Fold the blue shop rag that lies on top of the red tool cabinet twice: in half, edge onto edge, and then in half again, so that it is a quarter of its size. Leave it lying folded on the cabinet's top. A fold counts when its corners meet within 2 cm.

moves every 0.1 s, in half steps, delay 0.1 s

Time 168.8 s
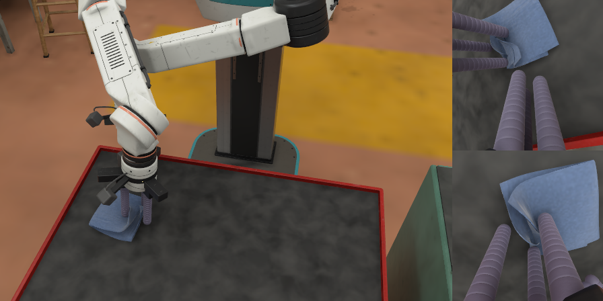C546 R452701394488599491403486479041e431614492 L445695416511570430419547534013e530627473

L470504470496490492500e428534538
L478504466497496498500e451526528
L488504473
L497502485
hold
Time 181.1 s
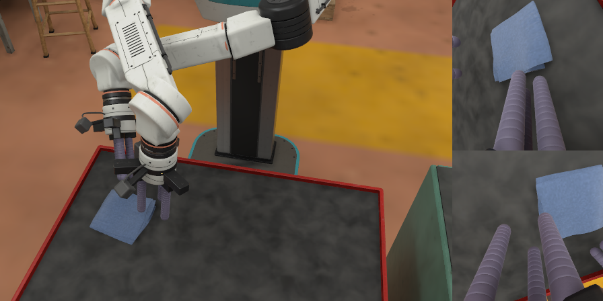C546 R463688388487599491403486479041e445614489 L444695415505571430418543537013e536627470

L534492521509526525500
L535492520509526525500e614508474
L535492517509526525500e610520481
L535494514509524525500e609524490
L536494512509524525500
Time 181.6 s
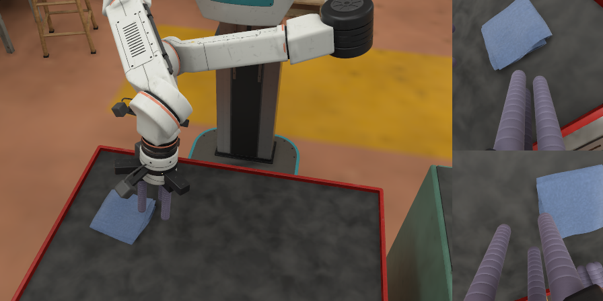C546 R463688388487599491403485479041e445614489 L453693420472574439422520559013e568628464

L535494510509526525500
L536490505509526525500
L536494505509526525500
L537494501509526525500
L535494497509526525500e582522525
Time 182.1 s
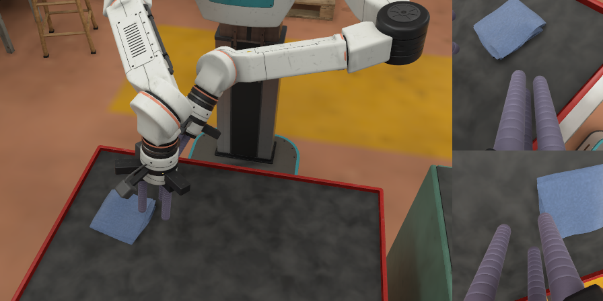C546 R463688388487599491403485479041e445614489 L464692421442568455437497578013e596633467

L532494494510524523500e563522523
L528494494509522522500e550514521
L520496493505516516500e530504513
L512496494503512510500
L506496499501506506500
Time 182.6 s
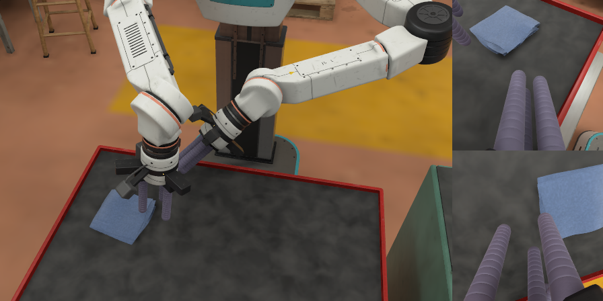C546 R463688388487599491403485479041e445614489 L470691419425560470452483586013e608636472

L500496503500502503500
hold
L498498503
R498498506500500500505
R495502506498496496500
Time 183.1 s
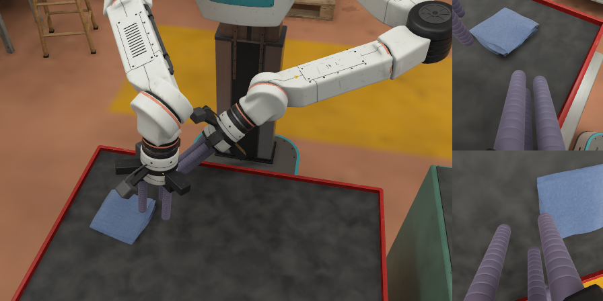C546 R463688388487599491403485479041e445614489 L471691419424558472454482587013e610636473

R492504507499490492511
R485506509498484486500
R486512512496480482508
R487514510495476481500
R488516509496474479500
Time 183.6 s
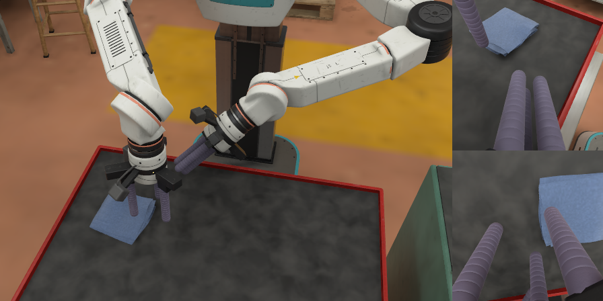C546 R461690389499599488406495466060e435612491 L471691419424558472454482587013e610636473

R492516507496476479500
R495518506497478480500
R496518505498484486500
R496518505499490492500
R499516504
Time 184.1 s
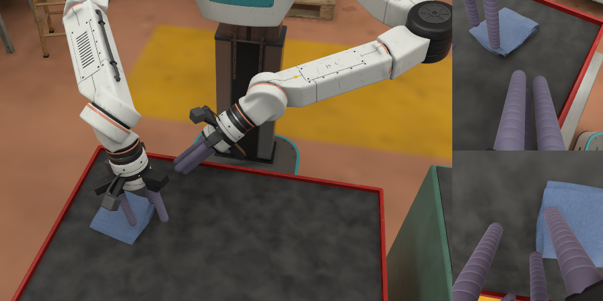C546 R459696390518598487415509448060e423617493 L471691419424558472454482587013e610636473

R501514506
R502512504
R500510503
R500510503
R499508504
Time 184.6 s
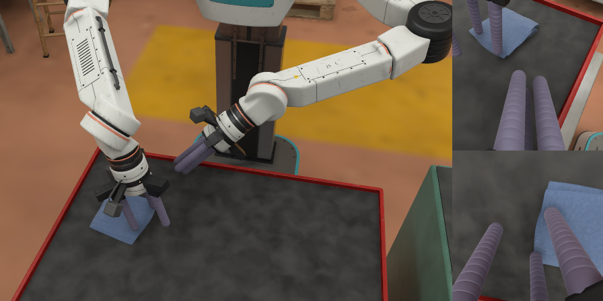C546 R459700390519597487415510447060e423620493 L471691419424558472454482587013e610636473

R499506504
R499508504e506524495
Re508518496
hold
hold
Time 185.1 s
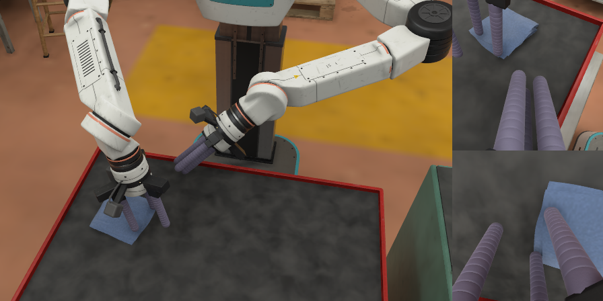C546 R459701390519597487415509447060e423621493 L471691419424558472454482587013e610636473

hold
R500508503500500500503
R500510500500498500507e512526494
Re510530493
R500508500501498498510
R498510499
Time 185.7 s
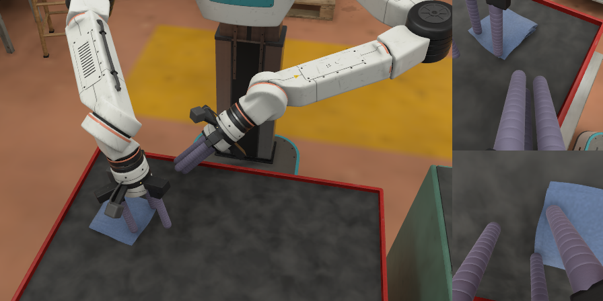C546 R460700390519597487416509447066e423623492 L471691419424558472454482587013e609636473

R500510500500498500504e515526494
R500510500e512532494
hold
R499510502
L499500502
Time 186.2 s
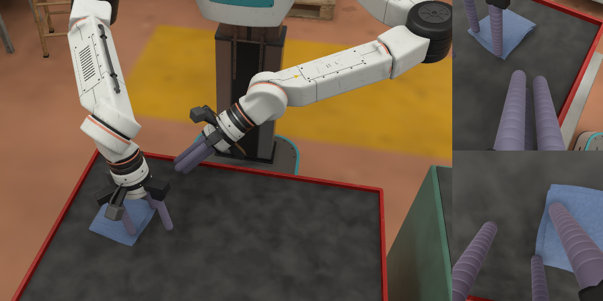C546 R460700388519597488416509446073e424626492 L471691419424558472454482587013e609636473

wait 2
R500502503
R500492503
R500480503
R499468504
R500462507
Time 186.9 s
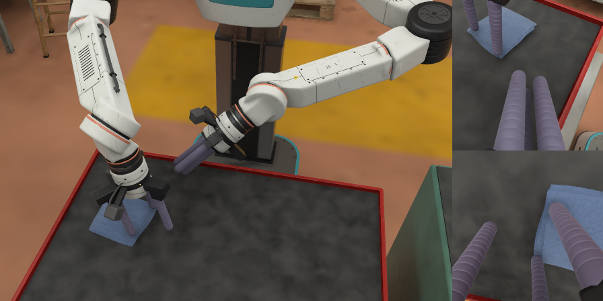C546 R460699388519597488417509446074e424625492 L471691418424558472454482587013e609636473

R496458512
R486452522
R473442535
R464440550503500502500e449470524
R454442563505500506500
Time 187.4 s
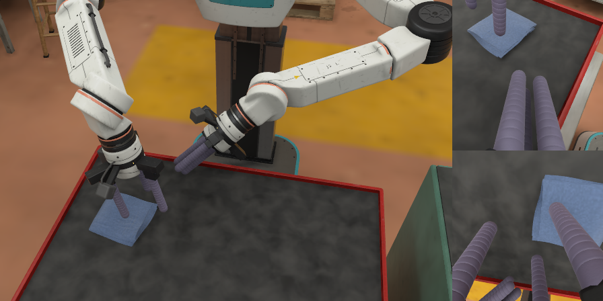C546 R457687392519597487417509446074e417616496 L471691419424558472454482587013e610636473

R449448569507500508500
R447454572508500509500
R447458572510500510500
R445462574510500510500
R444466576508498509500
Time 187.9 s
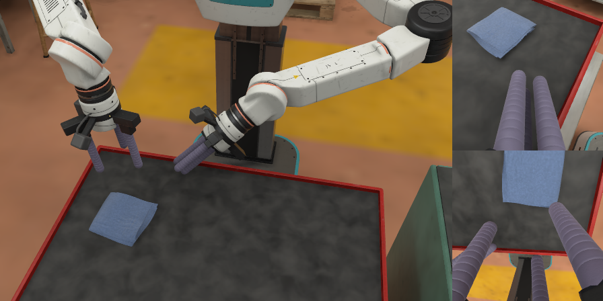C546 R443673410511599492416506446074e400605508 L471691419424558472454482587013e610636473

R443468574508498509500
R448472571508500509500e465486539
R454476563508500509500
R462482549507500508500
R475488536
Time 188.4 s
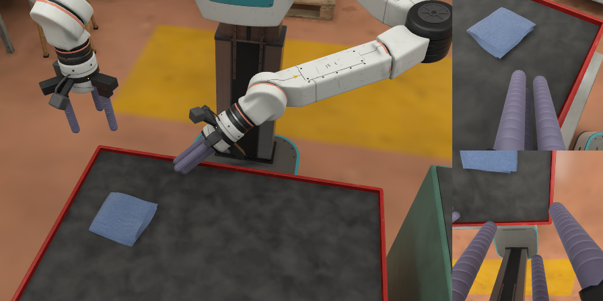C546 R429665429503600498416502446074e387598521 L471691419424558472454482587013e609636473

R487492520503500502500
hold
hold
hold
hold
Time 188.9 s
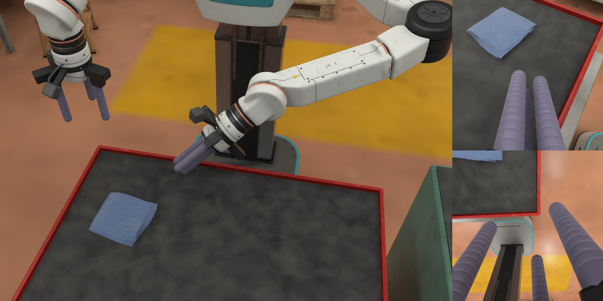C546 R425663434501600500416501446074e385597525 L471691419424558472454482587013e609636473

hold
L502484504
L505470504
L512454507
L519444512501500496500
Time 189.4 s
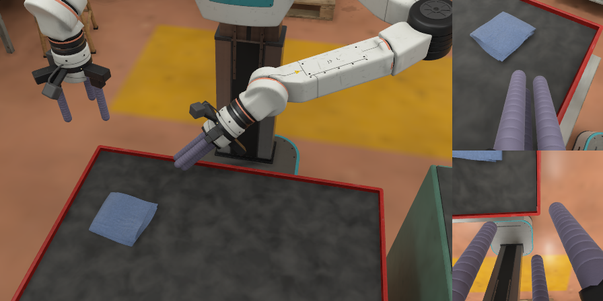C546 R425663434501600500416501446074e385597525 L471687419424558472454482587013e610634473

R502498504 L525448514505500484500e502460501
L528458516511500473511
L531464516512500469500
L534466518512500469523
L538470519513500467500
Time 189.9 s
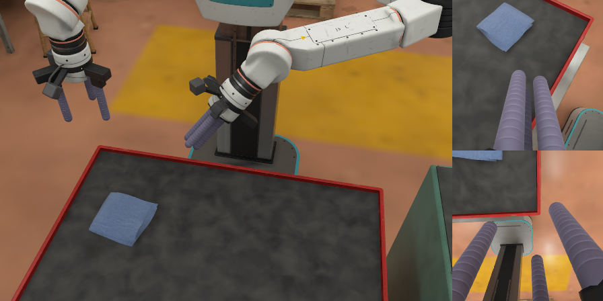C546 R425663434501600500416501446074e385597525 L479674423437574476451486586020e611621474

L543472520513500467515
L543474523513500467500e474456498
L543476523513500467511
L543478523513500467500
L546480523513500467511
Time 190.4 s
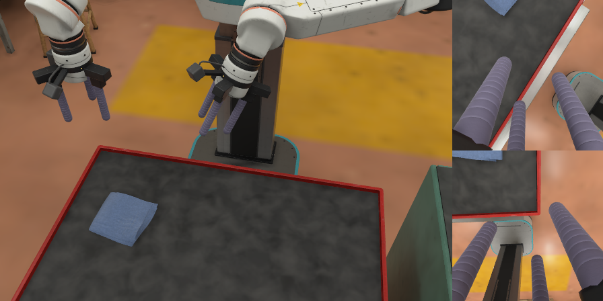C546 R425663434501600500416501446074e385597525 L491667429465593487447492584058e605604474

L546482523513500467500
L546484523513500467503
L544486521512500469500e467470500
L541486519509500472500
L532488517507500478500
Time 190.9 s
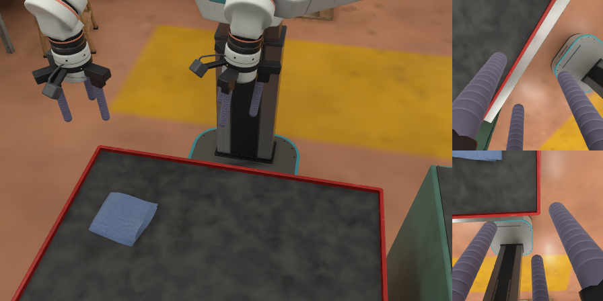C546 R425663434501600500416501446074e385597525 L503662434493600497445498584072e598593476

L523492513507500485500
L512496507505500491500
hold
hold
hold
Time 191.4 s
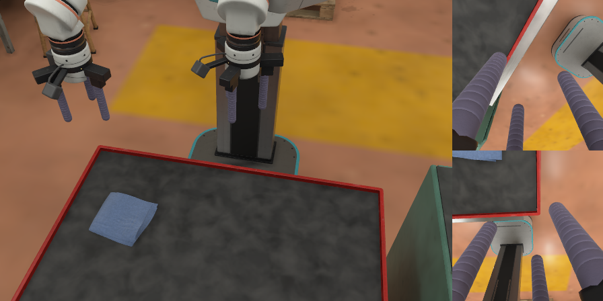C546 R425663434501600500416501446074e385597525 L506662435500600500445500584072e596590476

hold
hold
L502498504
hold
hold
L500498503
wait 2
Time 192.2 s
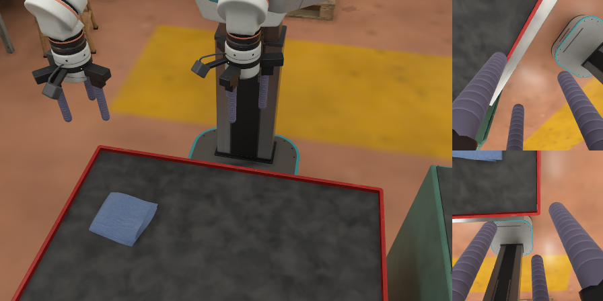C546 R425663434501600500416501446074e385597525 L506662436500600500445500584072e596590476

hold
hold
hold
hold
hold
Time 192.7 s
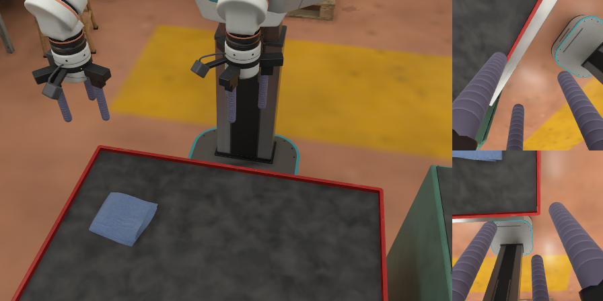C546 R425663434501600500416501446074e385597525 L506662436500600500445500584072e596590476

done
